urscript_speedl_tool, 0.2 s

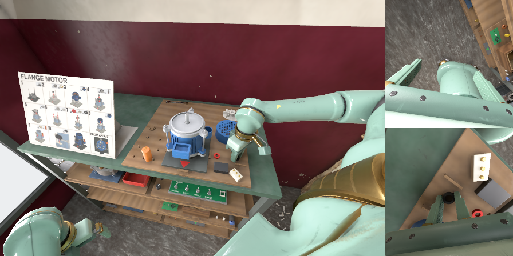R 173 450 325, 1 100 0, -78 1 -63, 24. L -334 575 69, 0 100 0, 83 0 56, 110. Base. Head -34 43. Camera 1324, 0 68 74, 100 0 0

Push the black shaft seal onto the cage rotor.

speedl(in_tool([-0.002, -0.001, -0.001, -0.01, 0.00, -0.01]), a=5) # right
rq_move(209) # right
speedl(in_tool([0.000, 0.000, 0.000, 0.00, 0.00, 0.00]), a=5) # left
rq_move(0) # left
set_base([0.000, 0.000, 0.00])
set_head([0.00, 0.00])
